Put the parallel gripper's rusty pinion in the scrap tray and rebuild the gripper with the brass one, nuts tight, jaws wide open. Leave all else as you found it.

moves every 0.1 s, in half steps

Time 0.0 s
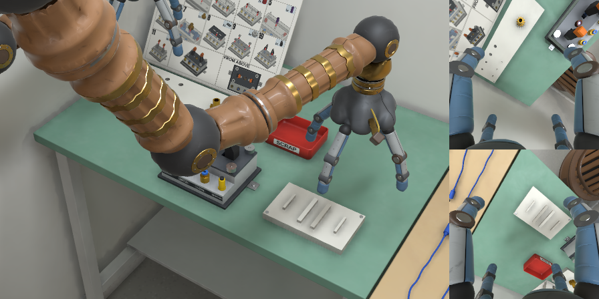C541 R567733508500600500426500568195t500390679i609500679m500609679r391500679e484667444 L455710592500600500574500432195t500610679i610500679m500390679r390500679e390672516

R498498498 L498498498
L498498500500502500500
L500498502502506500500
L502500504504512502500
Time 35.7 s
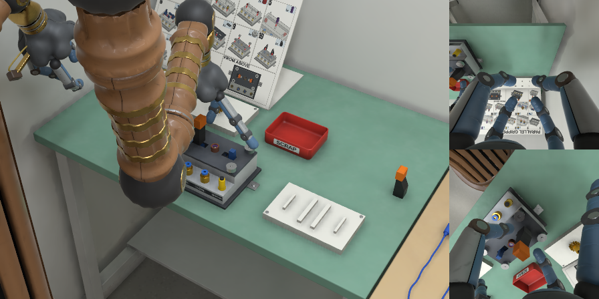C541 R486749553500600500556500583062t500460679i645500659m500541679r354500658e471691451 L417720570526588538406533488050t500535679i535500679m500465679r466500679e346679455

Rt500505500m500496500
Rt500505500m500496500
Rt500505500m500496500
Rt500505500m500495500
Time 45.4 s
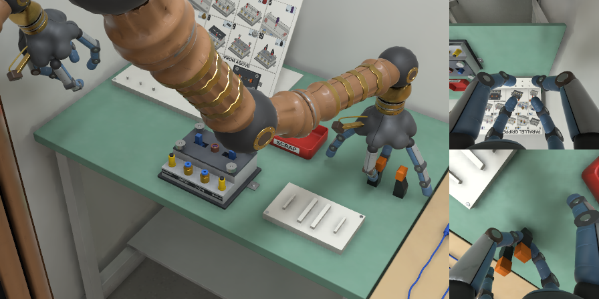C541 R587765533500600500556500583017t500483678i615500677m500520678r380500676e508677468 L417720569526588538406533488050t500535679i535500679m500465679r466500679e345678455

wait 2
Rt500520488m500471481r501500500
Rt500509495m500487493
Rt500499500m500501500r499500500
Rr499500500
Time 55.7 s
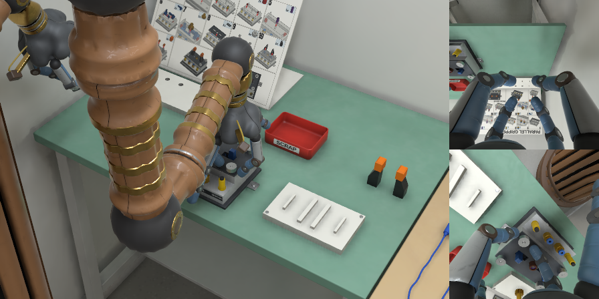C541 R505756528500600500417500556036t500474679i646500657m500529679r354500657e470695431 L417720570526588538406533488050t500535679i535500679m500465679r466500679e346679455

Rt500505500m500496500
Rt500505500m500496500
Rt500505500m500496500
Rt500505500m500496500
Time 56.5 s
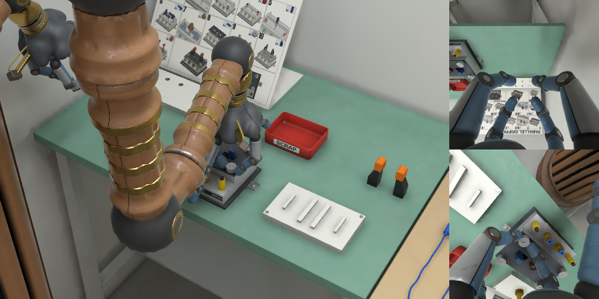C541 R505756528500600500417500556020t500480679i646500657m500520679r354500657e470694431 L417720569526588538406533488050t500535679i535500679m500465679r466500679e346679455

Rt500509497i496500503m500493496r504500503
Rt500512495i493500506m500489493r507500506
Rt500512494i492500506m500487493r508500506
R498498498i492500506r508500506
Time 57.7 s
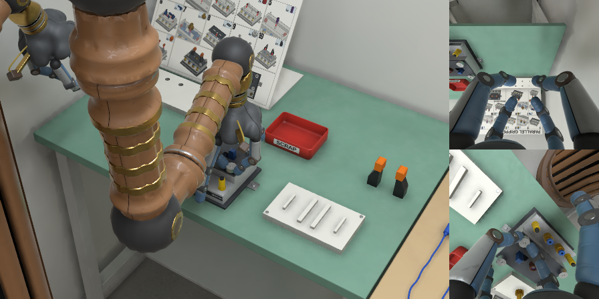C541 R505756528500600499417500556016t500484679i621500674m500519678r380500675e470695431 L417720570526588538406533488050t500535679i535500679m500465679r466500679e346679455

Rt500509495i495500503m500490494r505500502
Rt500506497m500494497
Rt500505498i501500499m500495498r498500499
Ri504500498r495500498
Ri505500497m500495497r494500497
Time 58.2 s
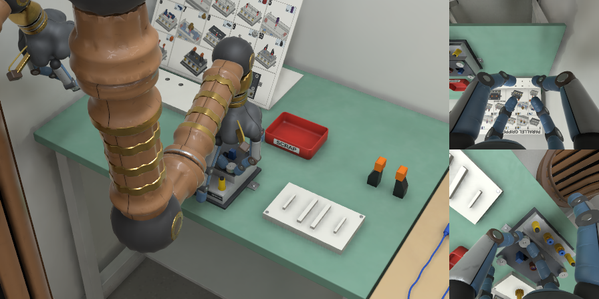C541 R505756528500600500417500556017t500484679i617500676m500520679r383500676e470695431 L417720570526588538406533488050t500535679i535500679m500465679r466500679e346679455

Rt500505497i505500498r495500498
hold
hold
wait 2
R498498500500494500500
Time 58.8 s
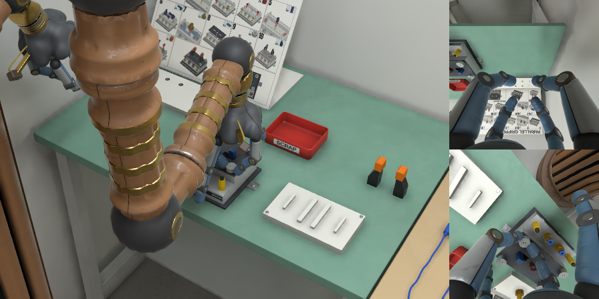C541 R505756528500600500417500556017t500484679i623500674m500520678r377500674e470695431 L417720570526588538406533488050t500535679i535500679m500465679r466500679e346679455

R498498500500482500500
R498498498502474500500
R500498498502472500500t500507497i498500501m500493497r502500501
R500498498500472500500t500508496i496500502m501491496r503500501
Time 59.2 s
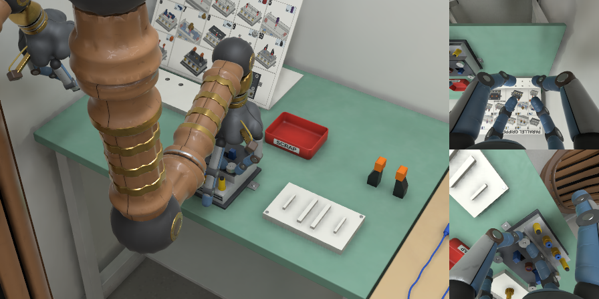C541 R505756528500600500409500541017t500484679i623500674m499520678r377500674e470695430 L417720569526588538406533488050t500535679i535500679m500465679r466500679e346679455

R498498500500472500500t500508496i495500502m502490495r504500502
R498498498500472500500t500509495i496500502m502488494r504500502
R498498498500472500500t500510494i497500501m503487493r504500502
R498498498500474500500i498500501
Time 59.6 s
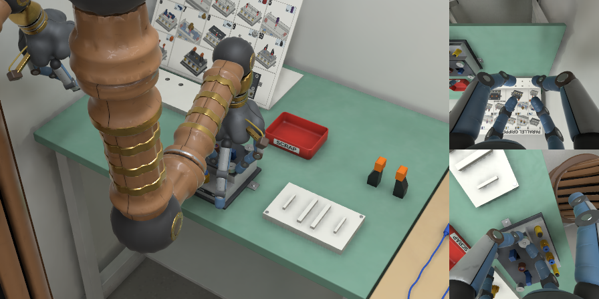C541 R505756528500600500402500521015t500484679i618500676m499520678r382500676e470695430 L417720570526588538406533488050t500535679i535500679m500465679r466500679e346679455

R498498498500474500500i498500501
R498498498500472500500
R498498498500472500500
R500498498500472500500
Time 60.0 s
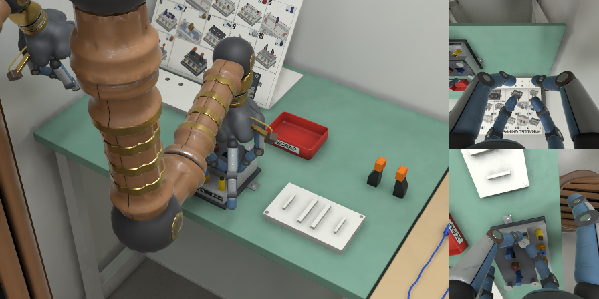C541 R505756528500600500400500500015t500484679i616500677m499519678r384500677e470695431 L417720570526588538406533488050t500535679i535500679m500465679r466500679e346678455

R500498498500472500500
R498498498500474500500
R498498498500480500500
R498498498500490500500
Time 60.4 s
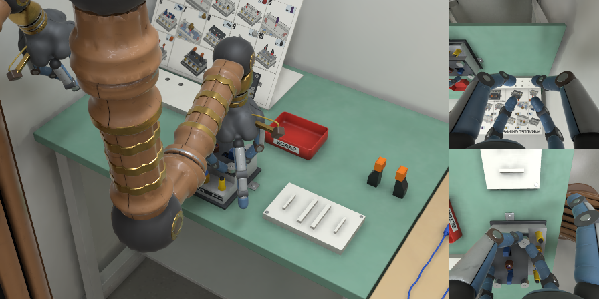C541 R505756528500600499402500482015t500484678i616500677m499519678r384500677e470694431 L417720570526588538406533488050t500535679i535500679m500465679r466500679e346678455

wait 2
Rt500505498m502494497
Rt500501500m500499500
Rt500499500m500501500
Rt500498500m500502500
Rt500497499m500503500
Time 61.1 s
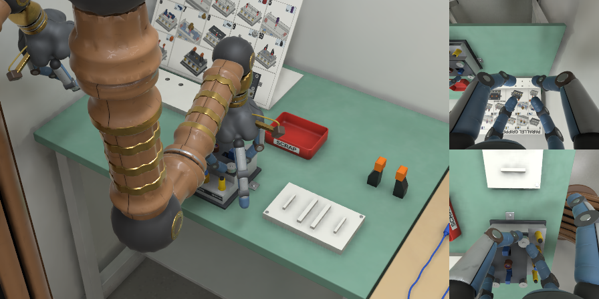C541 R505756528500600499402500480018t500483679i616500677m499520678r384500677e470694431 L417720570526588538406533488050t500535679i535500679m500465679r466500679e346678455

Rt500497499m500504500
Rt500496500i506500497m500502500r495500497
Rt500496501i517500491m501501501r483500491
Ri517500490r483500490
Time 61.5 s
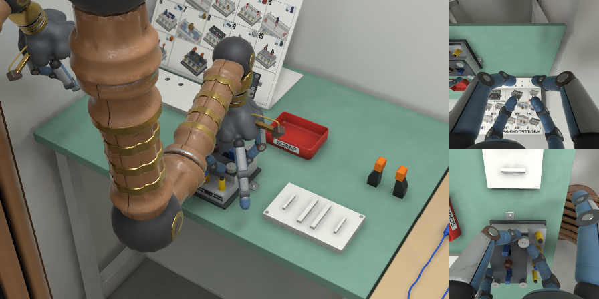C541 R505756528500600499402500480025t500478679i626500672m499523678r373500672e470694431 L417720570526588538406533488050t500535679i535500679m500465679r466500679e346679455

Rt500498500i516500490m501500501r484500489
Ri515500489r486500490
Ri512500491r489500491
Ri508500494r492500494
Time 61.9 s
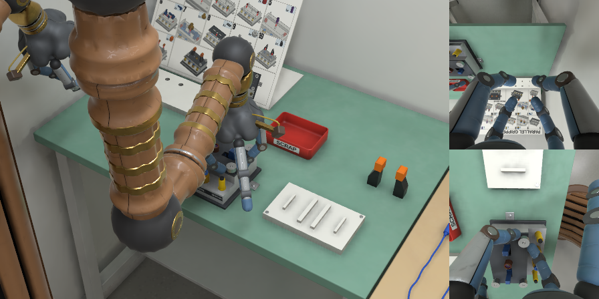C541 R505756528500600499402500480027t500477679i642500661m500523679r358500661e470694431 L417720570526588538406533488050t500535679i535500679m500465679r466500679e346679455

hold
Ri501500499
Ri502500498
hold
hold
Rt500498500m500503500
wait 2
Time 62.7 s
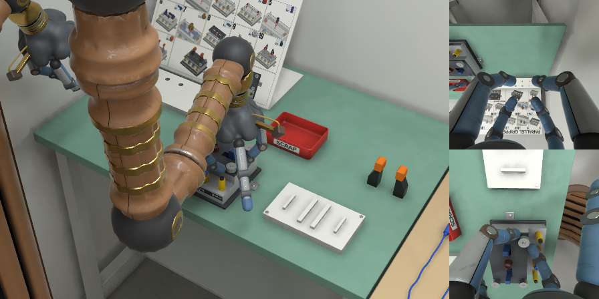C541 R505756528500600499402500480029t500476679i644500659m500524679r354500658e470694431 L417720570526588538406533488050t500535679i535500679m500465679r466500679e346679455

hold
R500498498500510500500
R500500498500526500500
R500500498500546500500
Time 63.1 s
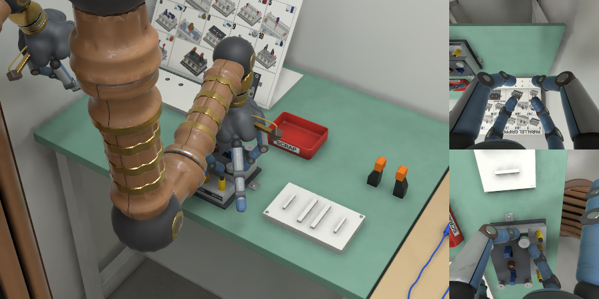C541 R505756528500600499401500489032t500475679i644500659m500526679r354500658e470694431 L417720570526588538406533488050t500535679i535500679m500465679r466500679e346679455

R498498498500566500500
R498498500502578500500
R498498500500582500500
R500498498500582500500
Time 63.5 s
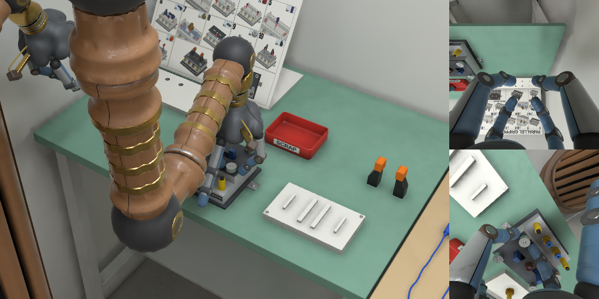C541 R505756528500600500414500551032t500475679i644500659m500526679r354500658e470694431 L417720570526588538406533488050t500535679i535500679m500465679r466500679e346679455

R500498498500582500500
R498500498500572500500
R498498500500556500500
R498498498500536500500
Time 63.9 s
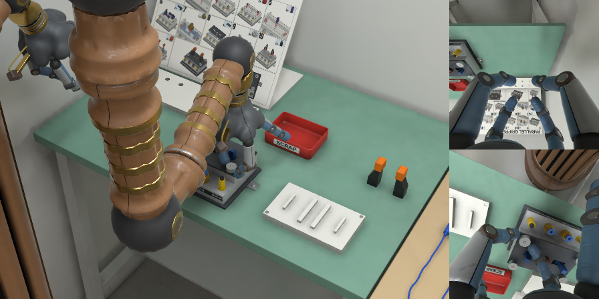C541 R505756528500600500449500586032t500475679i644500659m500526679r354500658e470694431 L417720570526588538406533488050t500535679i535500679m500465679r466500679e346679455

hold
hold
hold
Rt500505500i502500498m500495500
hold
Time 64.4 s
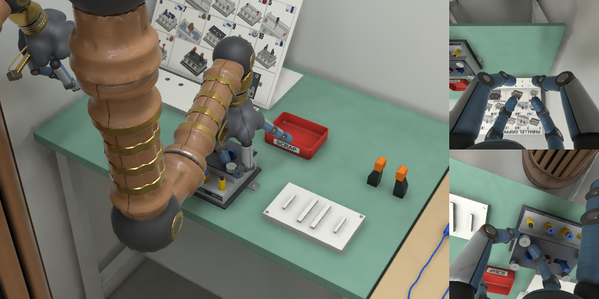C541 R505756528500600500452500588032t500475679i644500659m500526679r354500658e470695431 L417720570526588538406533488050t500535679i535500679m500465679r466500679e346679455

Rt500505500m500494500
Rt500505500m500494500
Rt500502499m500495498
Rt500509494i499500500m500483490r503500502
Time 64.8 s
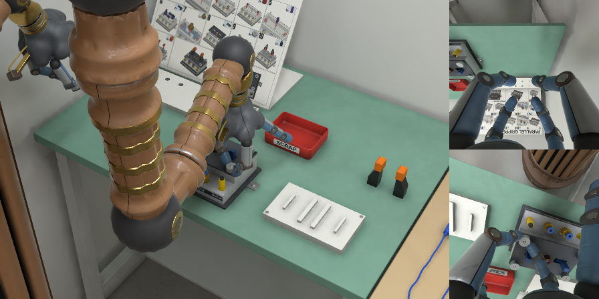C541 R505756528500600500451500587020t500481679i643500660m500521680r354500658e470694431 L417720570526588538406533488050t500535679i535500679m500465679r466500679e346679455

R500500498t500516489i496500504m500473482r507500506
Rt500517489i493500506m500473482r508500506
Rt500520487i493500505m500469478r508500506
Rt500522485i493500505m500466475r508500506
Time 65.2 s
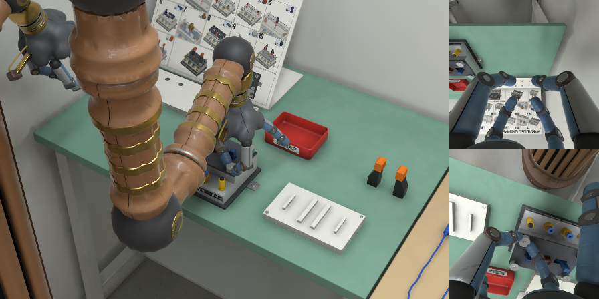C541 R505756528499600500451500587016t500483677i636500666m500519678r363500665e470695431 L417720570526588538406533488050t500535679i535500679m500465679r466500679e346679455

Rt500523485i493500505m499465474r508500505
Rt500523484i493500505m499464473r508500505
Rt500524484r508500505
Ri498500501r508500505
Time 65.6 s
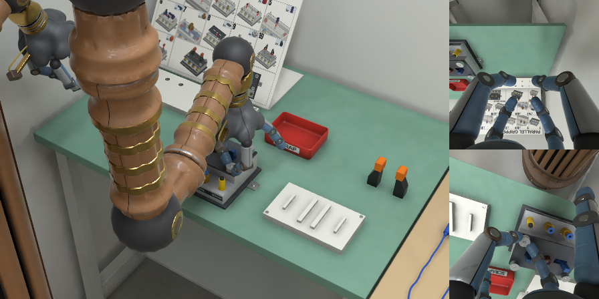C541 R505756528499600500451500587016t500483677i628500672m500519678r372500671e470695431 L417720570526588538406533488050t500535679i535500679m500465679r466500679e346678455

Ri501500499m500463472r509500505
hold
Ri498500501r505500502
Ri496500502r504500502
hold
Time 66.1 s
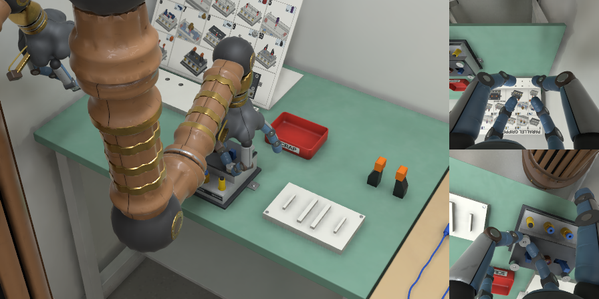C541 R505756528499600500451500587016t500483677i626500672m500519678r382500676e470695431 L417720570526588538406533488050t500535679i535500679m500465679r466500679e346678455

R500496498500492500500i496500502r502500501
R500496498500478500500i496500502
R500496498500460500500
R500496498500440500500i496500502
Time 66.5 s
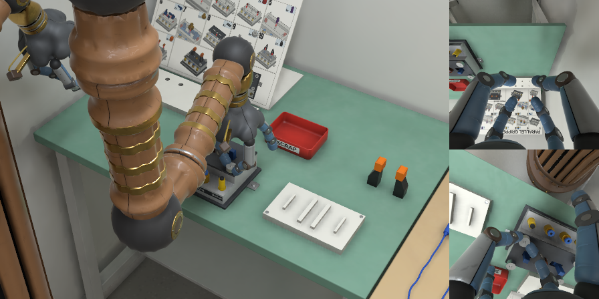C541 R505756528499600500437500578016t500483677i621500675m499519678r384500677e470694431 L417720570526588538406533488050t500535679i535500679m500465679r466500679e346678455

R500496498500430500500
R500496498502428500500
R500496498502428500500i498500501
R500496498500428498500
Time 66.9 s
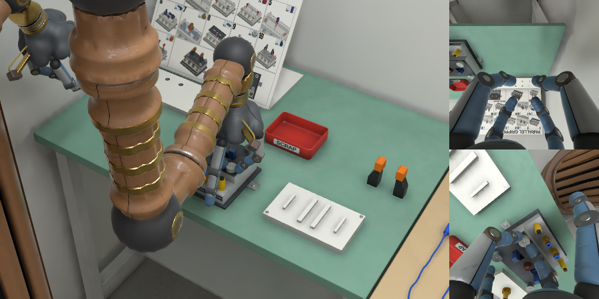C541 R505756528499600500406499534016t500483677i619500676m498519678r384500677e470695431 L417720570526588538406533488050t500535679i535500679m500465679r466500679e346679455

R500496500500428498500
R500496500500428500500
R500496500500436500500
R500498498500452500500
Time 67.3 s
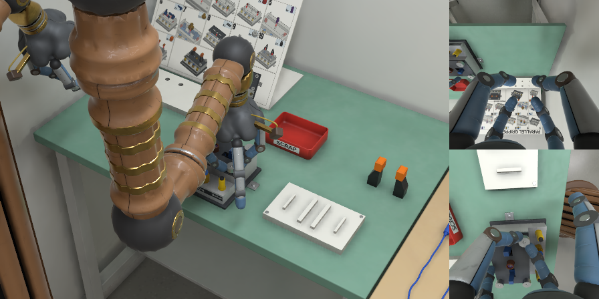C541 R505756528500600499401499486016t500483677i618500676m498519678r384500677e470694431 L417720570526588538406533488050t500535679i535500679m500465679r466500679e346679455

R498496498502470500500t500523484i499500500m504463472
hold
R500498498500498500500
Ri499500500
